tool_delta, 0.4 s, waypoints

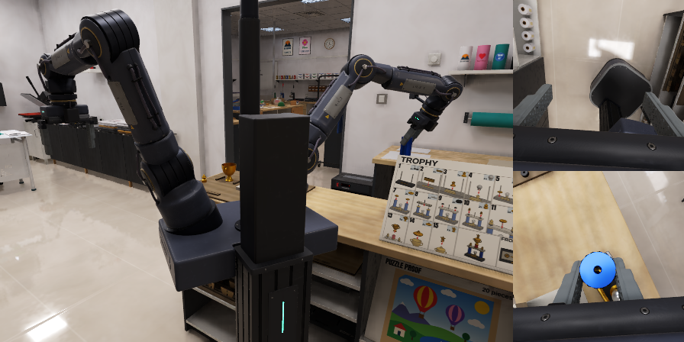R 569 206 1160, -31 86 40, 80 1 60, 36. L -545 176 899, 0 100 0, 58 0 82, 110. Base. Camera 1361, 0 27 96, 100 0 0

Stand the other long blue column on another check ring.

R497498506500500500490 L500500500 B500500500
